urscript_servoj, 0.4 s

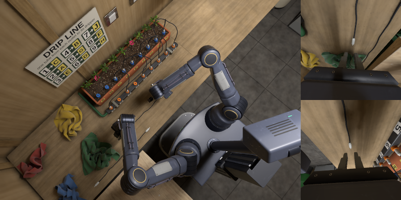R joints -7 57 41 95 -64 93 -12, 425 -60 77, 1 -47 -88, 100 -2 3, 21. L joints 40 34 45 110 -77 76 -46, 429 367 80, 0 47 -88, -100 -1 -1, 21. Torso joints 506. Base. Camera 266 260 1307, 14 -15 -98, -72 -69 0
servoj([-0.1228, 1.0023, 0.7170, 1.6583, -1.1257, 1.6254, -0.2156]) # right
rq_move(207) # right
servoj([0.6973, 0.5923, 0.7841, 1.9114, -1.3443, 1.3347, -0.7955]) # left
rq_move(207) # left
set_torso([0.506])
set_base([0.000, 0.000, 0.0000])

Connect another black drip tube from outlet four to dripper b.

servoj([-0.1098, 1.0424, 0.6733, 1.6840, -1.1636, 1.5996, -0.2247]) # right
servoj([0.6650, 0.6629, 0.7391, 1.9490, -1.4282, 1.3399, -0.7022]) # left
set_base([0.000, 0.000, -0.0002])
